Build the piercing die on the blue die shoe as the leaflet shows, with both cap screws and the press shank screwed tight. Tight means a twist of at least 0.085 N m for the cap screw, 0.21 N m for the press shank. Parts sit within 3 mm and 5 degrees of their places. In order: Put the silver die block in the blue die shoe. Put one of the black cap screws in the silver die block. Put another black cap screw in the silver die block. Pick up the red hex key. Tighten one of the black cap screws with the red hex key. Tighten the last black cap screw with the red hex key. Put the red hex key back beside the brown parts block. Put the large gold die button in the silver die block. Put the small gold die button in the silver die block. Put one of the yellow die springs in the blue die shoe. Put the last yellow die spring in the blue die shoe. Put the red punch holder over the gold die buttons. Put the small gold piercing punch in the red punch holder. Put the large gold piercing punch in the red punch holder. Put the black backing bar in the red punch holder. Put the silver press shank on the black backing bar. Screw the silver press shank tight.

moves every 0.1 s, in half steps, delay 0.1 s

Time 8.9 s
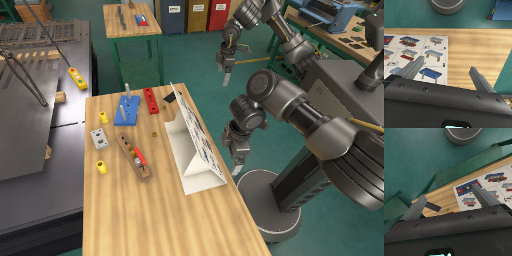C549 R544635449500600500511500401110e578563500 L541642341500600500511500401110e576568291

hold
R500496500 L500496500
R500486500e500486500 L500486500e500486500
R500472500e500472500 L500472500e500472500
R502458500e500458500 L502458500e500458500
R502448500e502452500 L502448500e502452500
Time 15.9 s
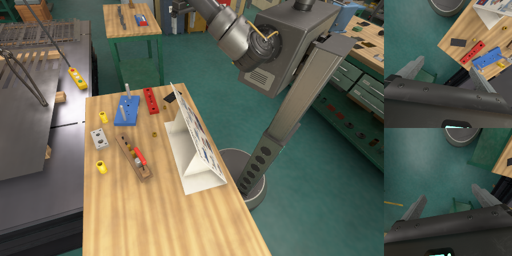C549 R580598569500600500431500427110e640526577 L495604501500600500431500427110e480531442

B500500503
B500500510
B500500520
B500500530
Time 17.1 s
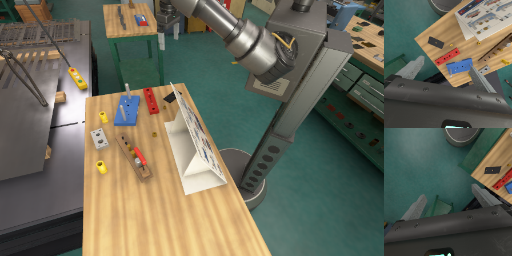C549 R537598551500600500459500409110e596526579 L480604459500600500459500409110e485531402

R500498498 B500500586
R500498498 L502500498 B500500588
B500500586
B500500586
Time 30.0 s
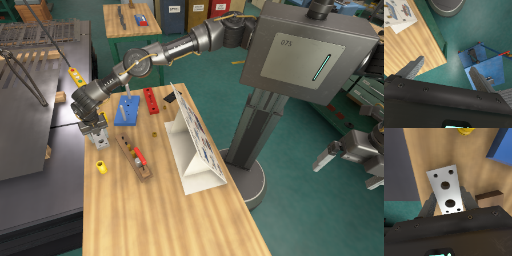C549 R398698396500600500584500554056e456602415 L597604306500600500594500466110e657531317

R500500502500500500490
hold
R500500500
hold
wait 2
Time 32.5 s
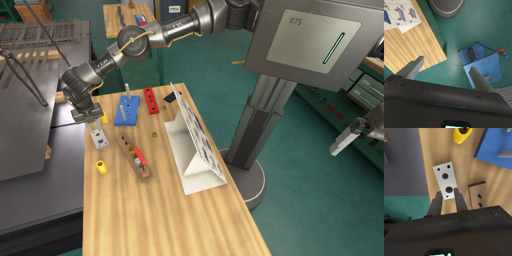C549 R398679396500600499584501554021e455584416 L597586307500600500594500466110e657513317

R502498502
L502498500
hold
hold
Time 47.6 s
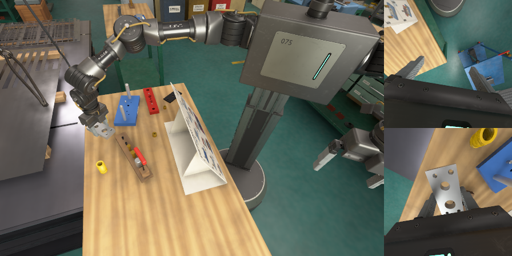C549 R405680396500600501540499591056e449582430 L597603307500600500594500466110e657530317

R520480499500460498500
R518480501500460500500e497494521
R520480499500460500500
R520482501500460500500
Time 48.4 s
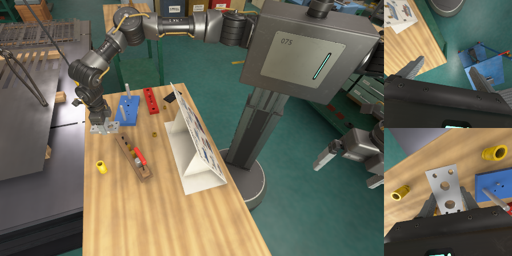C549 R412675395500600501486499599056e448578436 L597603306500600500594500466110e657530317

R521490505500460498500
R523490502500460500500
R523490504500460500500
R523490504500458500500
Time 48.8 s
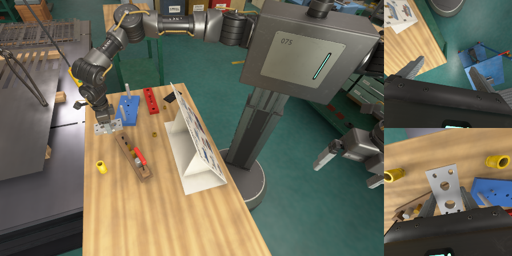C549 R416675396501600501460500592056e448577440 L597603307500600500594500466110e657530317

R523490504500458500500
R523490504498460500500
R525490504498460500500
R525490504500460500500
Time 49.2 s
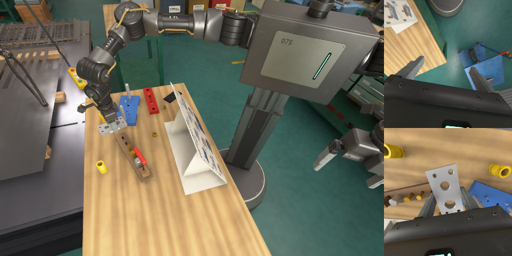C549 R420674397500600501436500577056e448576443 L597603306500600500594500466110e657530317

R525490504500458500500
R523490504500458500500
R521488505500460500500
R521488505500460500500
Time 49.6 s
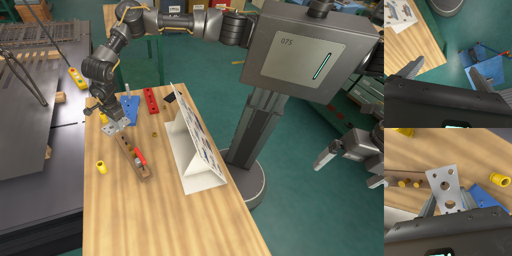C549 R424673398500600500418500557056e448575446 L597603306500600500594500466110e657530317

R521490507500460500500
R521492507500460500500
R523492504500460500500
R523490502500460498500
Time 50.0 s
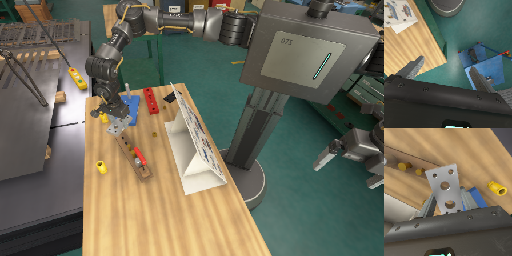C549 R428673399500600501405500532056e448575449 L597603307500600500594500466110e657530317

R523490502500458498500
R523490502500460500500
R519490503500466500500
R515490504500476500500
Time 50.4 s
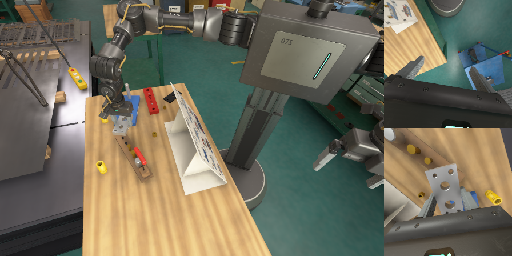C549 R432672399500600501400500505056e448575450 L597603306500600500594500466110e657530317

hold
R506494501498496500500
hold
R502494502500500500500
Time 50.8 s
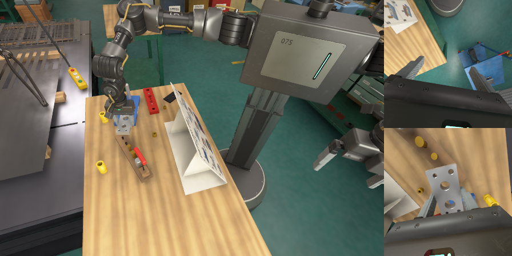C549 R434672400500600501400500494056e448575452 L597603307500600500594500466110e657530317

hold
hold
hold
hold
hold
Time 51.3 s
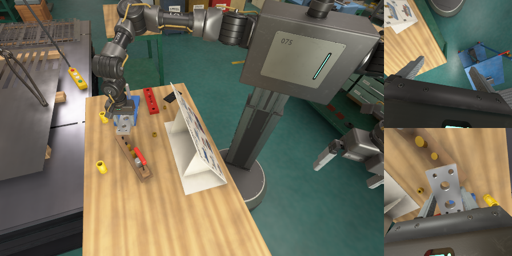C549 R434672400501600501400501494056e448575452 L597603307500600500594500466110e657530317

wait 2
R504494497
R503494495500498500500 B500500498
R503494493 L498500500 B500500496
R503492493 L494500501500502500500 B500500493
R504494489498498500500 L492500503 B500500491
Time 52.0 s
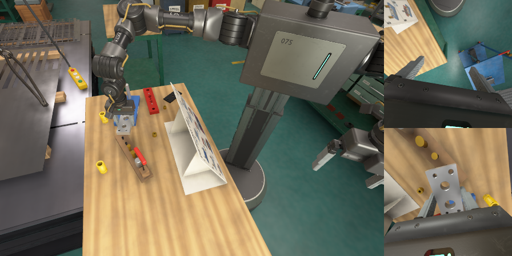C549 R434672400501600501400501494056e448575451 L596603306500600500594500465110e656530316

R504494485 L490498504500502500500 B500500488
R505494481500496500500 L490498504500502500500 B500500486
R508492474500496500500 L492498501500504500500 B500500484
R511492466500494502500 L494500501 B500500483
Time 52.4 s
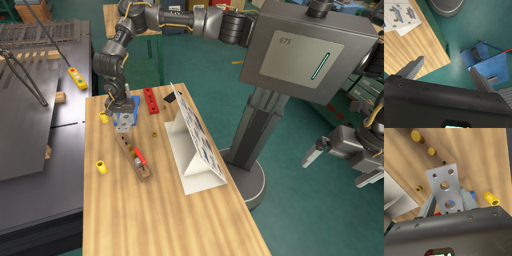C549 R433672403501600500400501496056e449575454 L589603308500600500592500460110e650530315

R510494460500494502500 L496500501 B500500481
R511494456500492500500 L494500503 B500500480
R513494453500492500500 L494500501500502502500 B500500478
R512492449498492500500 L494500503 B500500477
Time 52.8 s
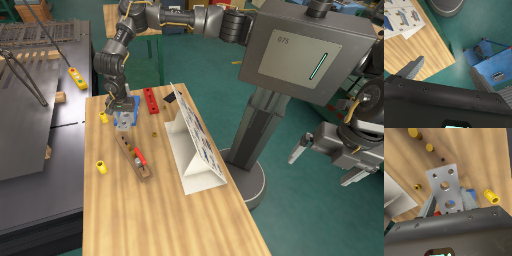C549 R433672405500600501400500497056e449574456 L580603309500600500589500454110e642529314

R513492445498492500500 L496500503500502500500 B500500476
R515492441500490500500 L498498502 B500500476
R514494439500490500500 B500500475
R514494437500490500500 L500498500 B500500475
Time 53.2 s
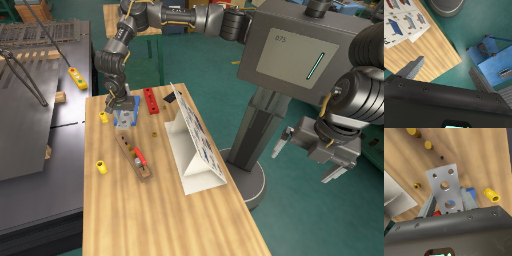C549 R432672406500600501400500497056e450574457 L570603312500600500585500447110e632530312

R514494437500490500500 B500500474
R516492435500488500500e502490439 L500500502 B500500475
R516492435500488500500 B500500475
R516492435498490502500 L504500501 B500500476
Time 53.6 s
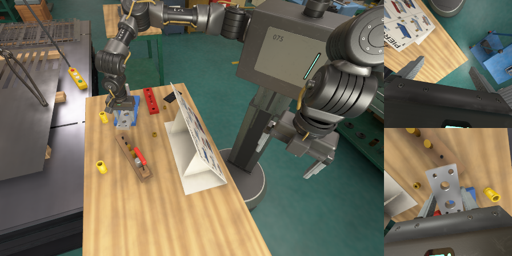C549 R432672407501600501400501497056e451573457 L561603315500600500581500441110e623530311

R514492435498490502500 L506498499 B500500477
R514494437500490500500 L508500499 B500500479
R514492439500490500500 L508500499 B500500480
R515492441500490500500 L508500497 B500500481
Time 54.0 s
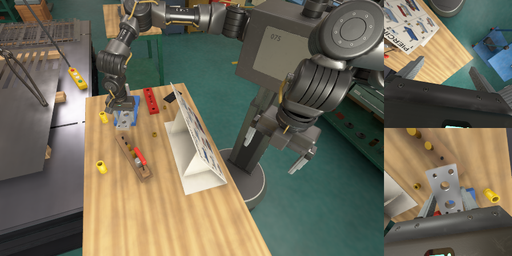C549 R432672406501600500400501497056e453573456 L554603319500600500577500436110e615530311

R514494447500492500500 L508498497500498500500 B500500482
R512494449500492500500 L510498498 B500500484
R511494456500492502500 L510498498 B500500486
R511492458 L512500496500498502500 B500500489
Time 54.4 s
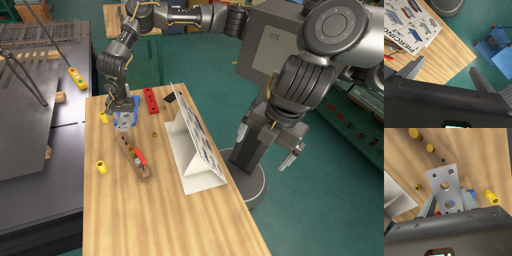C549 R433672404501600501400501496056e455574453 L549603321501600500574500433110e609530310

R510492462500494500500 L511500494 B500500492
R509492466 L513500494500498500500 B500500494
R508492474500494500500 L513498496500498500500 B500500496
R505494483 L512498496
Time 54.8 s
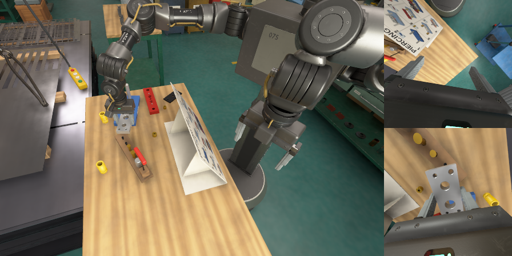C549 R433672401501600501400501495056e456574450 L548603321500600500574500432110e608530309

R506494487 L512498498500498500500
R504494489498498500500 L510498496500498500500
R505492491 L508500497
L506500497500498500500
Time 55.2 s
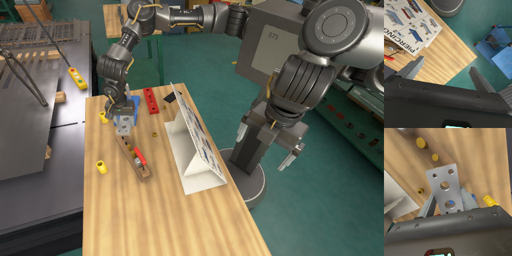C549 R434672399500600500400500493056e457574448 L549603321500600500574500433110e609530308

hold
L504498501
hold
R502494500
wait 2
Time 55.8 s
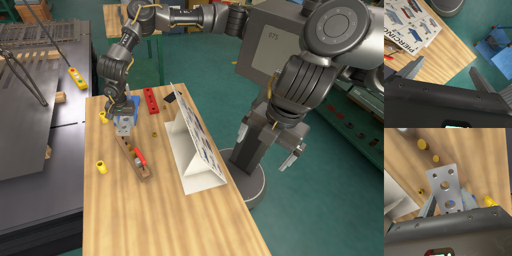C549 R434672398500600500400500493056e457574448 L550603320500600500575500434110e609530308

L502498500
R502494502e500494500 L502492502e500492500
Re500492498 L502482502e500484500
Re501488496 L502474502e500474500
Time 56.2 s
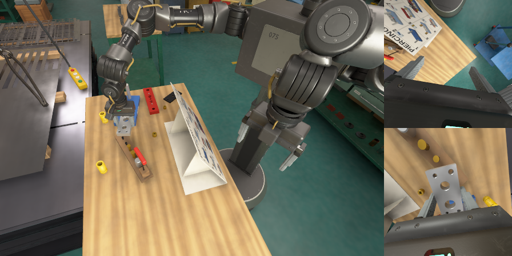C549 R434672398500600500400500493056e457574448 L550602320500600500575500434110e609530308

R502494500e501486494 L504466499e500468500
Re503484491 L504462499e500462500
Re503482491 L504458499e500458498
Re503482491 L502458502e500458498
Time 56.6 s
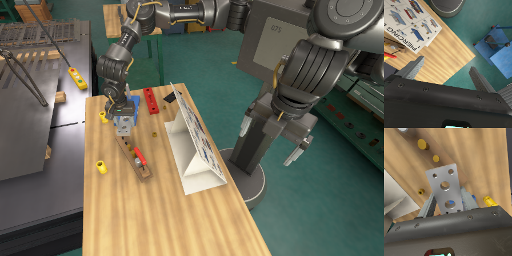C549 R434672398500600500400500493056e457572446 L550596320500600500575500434110e610524308

Re503482491 L502458502e500460500
Re503484493 L502462502e500464500
Re503486493 L502468502e500468500
R502492502 L502476500
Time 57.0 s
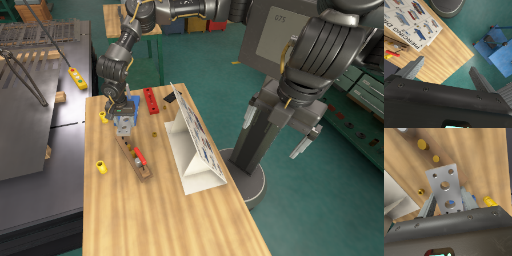C549 R434672398500600500400500493056e458569444 L550588320500600500575500434110e610516308

R502492500e502492498 L504486499e500486500
hold
hold
hold
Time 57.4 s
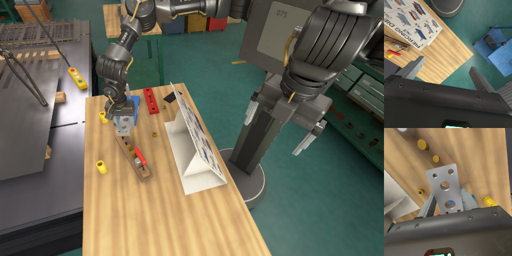C549 R434672398500600500400500493056e458568444 L550586320500600500575500434110e610513308

L502498502
hold
R502492502
R506490509
R509486519
R515484532
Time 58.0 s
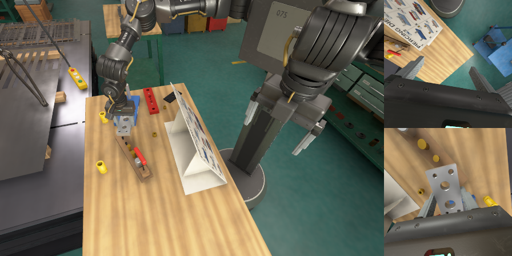C549 R434672399500600500400500493056e458568444 L550586320500600500575500434110e609513308

R517482542
R522480549
R522478547
R524480547
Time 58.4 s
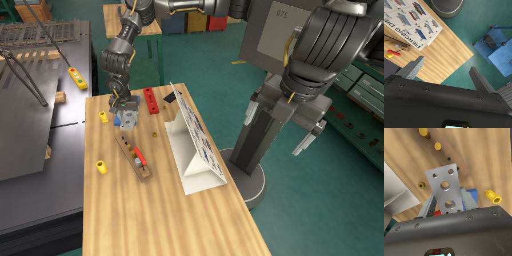C549 R437670406500600500400500493056e456565453 L550586320500600500575500434110e609513308

R522480545
R520480545
R520478545500502500500
R514482548
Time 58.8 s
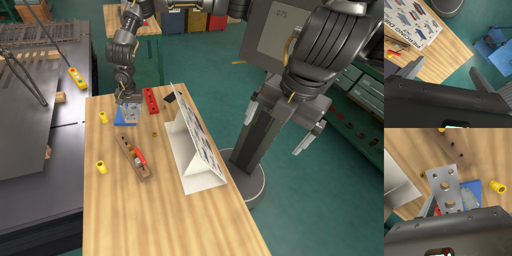C549 R441667415500600500400500493056e455563464 L550586320500600500575500434110e609513308

R508488551
R503494554
R501494555
R502494550
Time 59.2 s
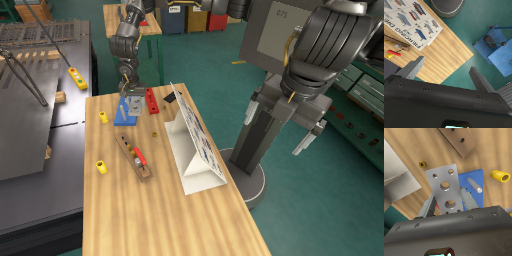C549 R443665425500600500400500494056e455562474 L550586320500600500575500434110e609513308

R502492550
R504494550
R503492552
R504494546e507508545
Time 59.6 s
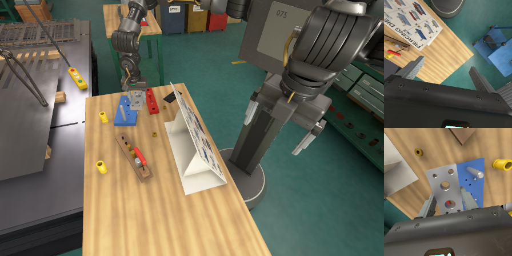C549 R442665434500600500400500494056e456561483 L550586320500600500575500434110e609513308

R504494534
R503496520
hold
hold
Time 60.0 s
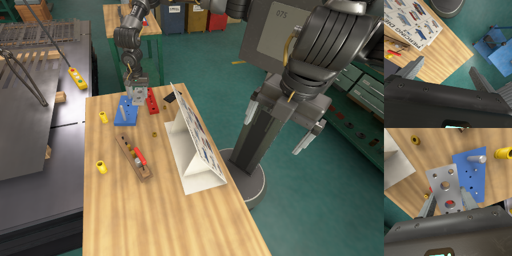C549 R443665442500600500400500494056e458562490 L550586321500600500575500434110e609513308

hold
hold
hold
hold
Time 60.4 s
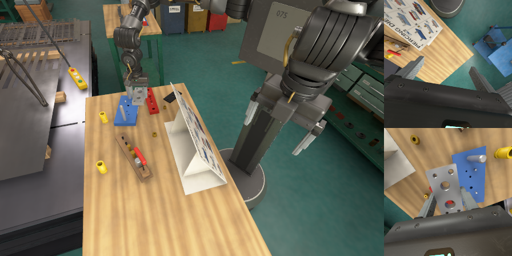C549 R443665441500600500400500494056e458562490 L550586320500600500575500434110e609513308

hold
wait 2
R496494503
R489494508
R480496515
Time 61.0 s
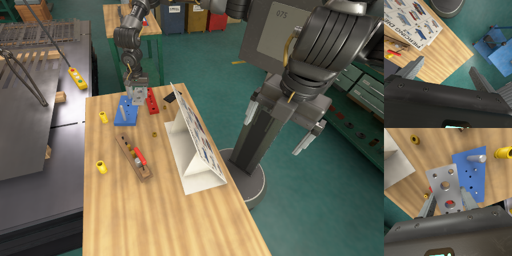C549 R443665442500600500400500493056e458562490 L550586320500600500575500434110e609513308

R475498518
R469498521
R469496519500498502500
R469496519
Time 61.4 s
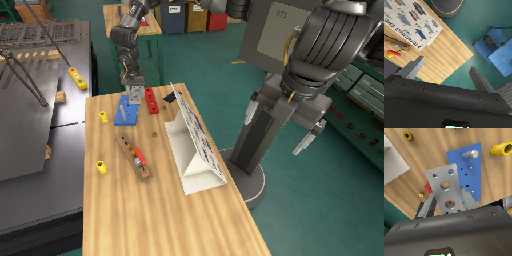C549 R438666445500600500400500493056e458563492 L550586321500600500575500434110e609513308

R471496519
R471500519
R470502515
R473510507
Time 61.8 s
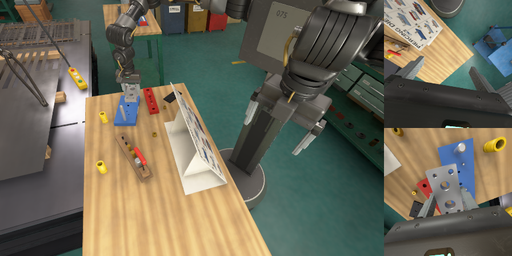C549 R431667449500600500400500493056e458563492 L550586320500600500575500434110e609513308

R474516500
R473522498
R473520496
R475520496
